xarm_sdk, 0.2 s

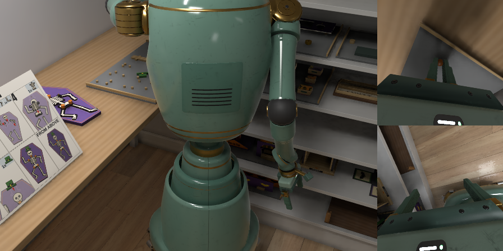R -29 -339 468, 0 -29 -96, -84 52 -16, 110. L 641 205 812, 0 0 -100, -15 -99 0, 13. Base. Camera -1276 98 1648, 83 -2 -56, -3 -100 0
right.set_servo_cartesian([-28.9, -339.4, 468.0, -170.6, -14.3, -124.1])
right.set_gripper_position(850)
left.set_servo_cartesian([640.8, 205.1, 812.3, 179.9, 0.0, -8.5])
left.set_gripper_position(98)
base.move(0.0, 0.0, 0.0)

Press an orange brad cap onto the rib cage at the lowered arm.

left.set_servo_cartesian([635.7, 209.4, 832.9, 179.9, 0.0, -8.5])
left.set_gripper_position(3)
base.move(0.1, 0.1, 0.0)
